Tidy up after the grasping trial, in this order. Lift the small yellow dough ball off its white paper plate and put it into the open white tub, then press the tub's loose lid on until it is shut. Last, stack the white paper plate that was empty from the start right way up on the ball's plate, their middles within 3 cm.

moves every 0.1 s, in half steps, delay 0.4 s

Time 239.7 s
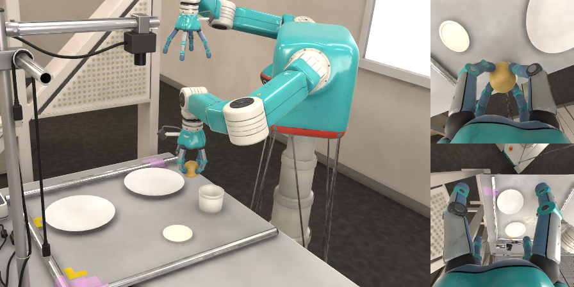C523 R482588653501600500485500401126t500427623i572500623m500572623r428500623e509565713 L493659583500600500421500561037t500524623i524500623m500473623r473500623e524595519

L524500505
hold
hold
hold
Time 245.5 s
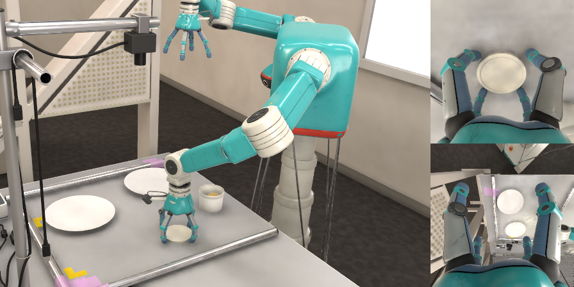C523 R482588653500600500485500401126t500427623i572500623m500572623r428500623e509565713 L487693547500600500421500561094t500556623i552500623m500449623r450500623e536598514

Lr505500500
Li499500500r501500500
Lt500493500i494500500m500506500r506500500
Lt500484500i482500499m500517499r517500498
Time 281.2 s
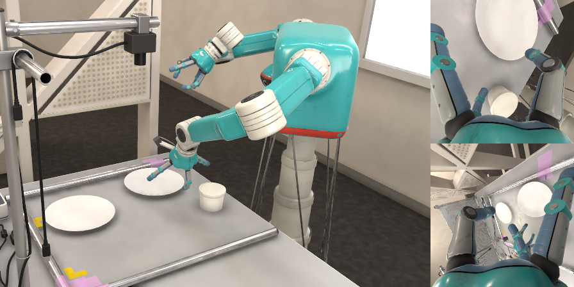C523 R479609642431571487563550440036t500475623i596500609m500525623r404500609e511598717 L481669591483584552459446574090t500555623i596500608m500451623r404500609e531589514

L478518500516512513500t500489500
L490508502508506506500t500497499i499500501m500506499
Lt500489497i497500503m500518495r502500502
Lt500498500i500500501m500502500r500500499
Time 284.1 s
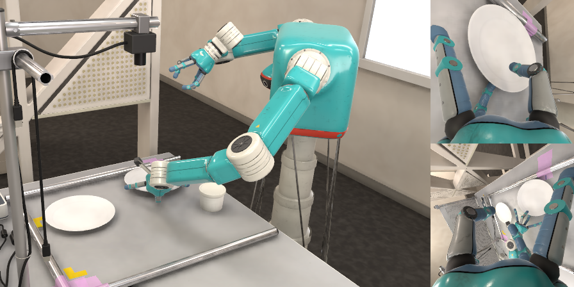C523 R479609642431571487563550440036t500475623i596500609m500525623r404500609e511598717 L466687600485561578488421560035t500524623i594500611m500476623r404500608e529621527

Lt500495500m500506500
Lt500495500m500506499
Lt500495500m500507499
Lt500495500m500506500
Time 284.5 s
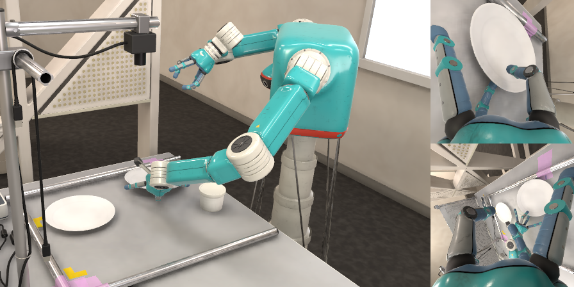C523 R479609642431571487563550440036t500475623i596500609m500525623r404500609e511598717 L466687600485561578488421560022t500518623i594500611m500483624r404500608e529621527

Lt500495500m500505500
Lt500495500m500506500
Lt500495500
Lt500498499m500503498
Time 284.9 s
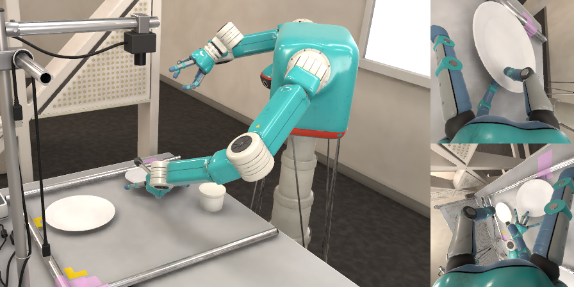C523 R479609642431571487563550440036t500475623i596500609m500525623r404500609e511598717 L466687600485561578488421560009t500512623i594500611m500489623r404500608e529621527

Lt500494495i501500499m500511492r502500502
Lt500488492i498500502m500519486r505500504
Lt500485490i495500504m500522484
Li494500504r505500504
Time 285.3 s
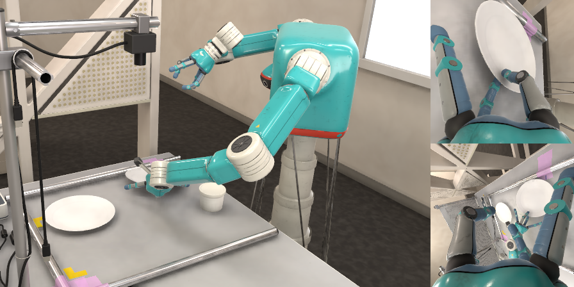C523 R479609642431571487563550440036t500475623i596500609m500525623r404500609e511598717 L466687600485561578488421560000t500507624i594500610m500494624r404500608e529621527

L501488498506500501500i494500504r505500504
L501472498516500504500i494500504m500520486r505500504
L498456490526496506500i494500504r506500504
L492440480534494508500i494500503r506500504
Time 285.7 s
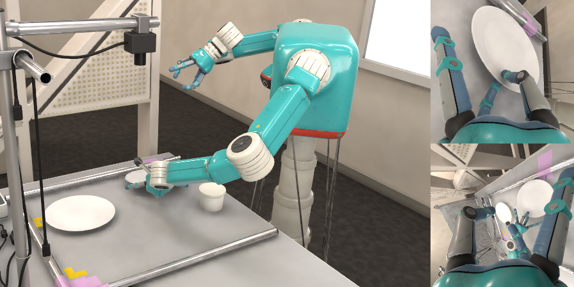C523 R479609642431571487563550440036t500475623i596500609m500525623r404500609e511598717 L466687600485561578488421560000t500506622i592500612m500496622r408500612e529621527

L480446456531486509500i495500503r506500504
L464464433520476505500i496500502r506500503
L455480419510472503500i495500502r504500502
L453488416505470503500
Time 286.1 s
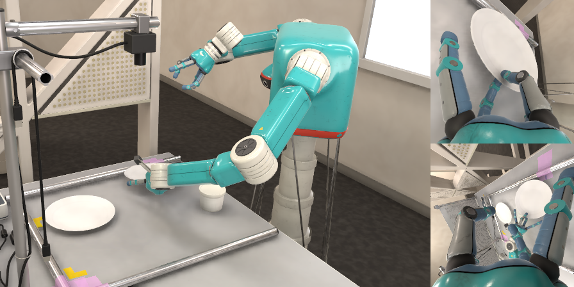C523 R479609642431571487563550440036t500475623i596500609m500525623r404500609e511598717 L465682600483552583490415551000t500506622i585500617m500496622r413500616e533623526

L455492419504470502500r503500501
L460494424503472499500
L464492437502476501500i499500501r503500501
L473494455502484501500
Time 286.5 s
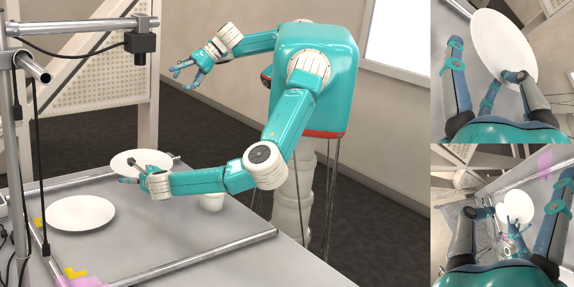C523 R479609642431571487563550440036t500475623i596500609m500525623r404500609e511598717 L458674587468538587487407536000t500506622i579500620m500496622r420500620e539625524

L486496475502490501500
hold
L501496498
hold
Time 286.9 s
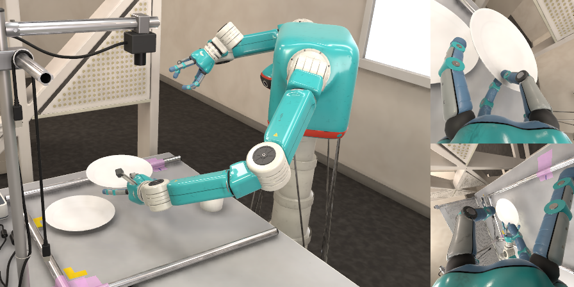C523 R479609642431571487563550440036t500475623i596500609m500525623r404500609e511598717 L448673571451536579481407530000t500506622i576500621m500496622r423500621e541625524

hold
hold
L488496483498492499500
L472498466499482497500
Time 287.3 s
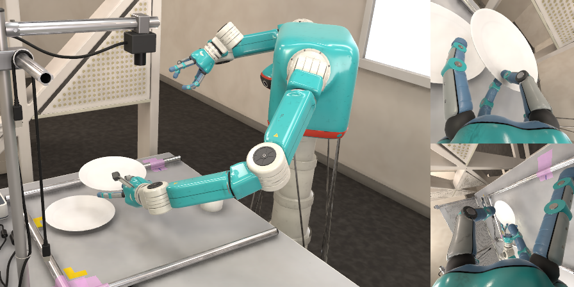C523 R479609642431571487563550440036t500475623i596500609m500525623r404500609e511598717 L446673567447535577480406529000t500506622i575500622m500496622r424500621e540625524

L455500446497472496500
L446504437496468496500
L452516444494470495500
L466528461491478491500
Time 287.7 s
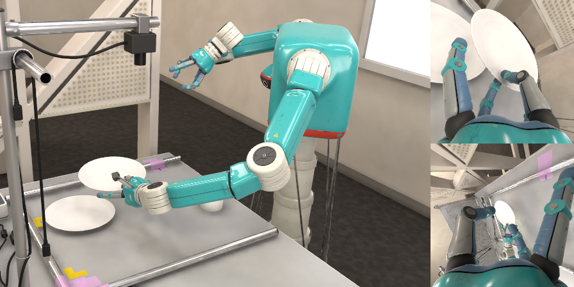C523 R479609642431571487563550440036t500475623i596500609m500525623r404500609e511598717 L445673566445536576479407529000t500506622i575500622m500496622r424500621e540625524

L483536480490488488500
L494538495492496489500
L500532500493500492500
L502522501496500496500
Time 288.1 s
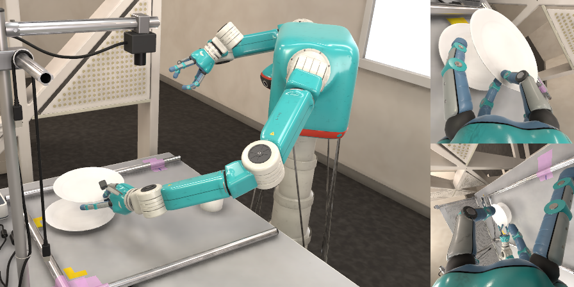C523 R479609642431571487563550440036t500475623i596500609m500525623r404500609e511598717 L434675553432540561470408526000t500506622i575500622m500496622r424500621e537625525

L502510501
L502502501498500499500
hold
L502496501500500500500
